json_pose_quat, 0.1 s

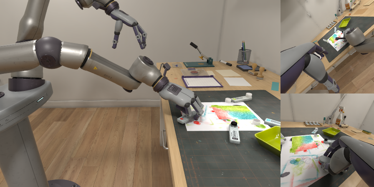R 818 15 783, 40 25 -88, 76 -63 17, 21, tips 17 31 136, 24 70 138, 6 68 138, -11 28 70. L 544 189 1002, 0 0 -100, -100 0 0, 106, tips 17 12 136, 28 -115 137, 6 -116 138, -18 -116 134. Camera 752 -622 1130, -18 90 -39, 98 18 -3
{"right": {"position": [0.818, 0.015, 0.783], "rotation": [0.024, -0.869, -0.430, -0.242], "gripper": 0.021, "thumb": [0.017, 0.031, 0.136], "index": [0.024, 0.070, 0.138], "middle": [0.006, 0.068, 0.138], "ring": [-0.011, 0.028, 0.070]}, "left": {"position": [0.544, 0.189, 1.002], "rotation": [0.000, 0.707, -0.707, 0.000], "gripper": 0.106, "thumb": [0.017, 0.012, 0.136], "index": [0.028, -0.115, 0.137], "middle": [0.006, -0.116, 0.138], "ring": [-0.018, -0.116, 0.134]}}

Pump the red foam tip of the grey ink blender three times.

{"right": {"position": [0.817, 0.016, 0.772], "rotation": [0.024, -0.870, -0.431, -0.237], "gripper": 0.006, "thumb": [0.019, 0.068, 0.121], "index": [0.022, 0.049, 0.130], "middle": [0.005, 0.049, 0.128], "ring": [-0.011, 0.028, 0.071]}}
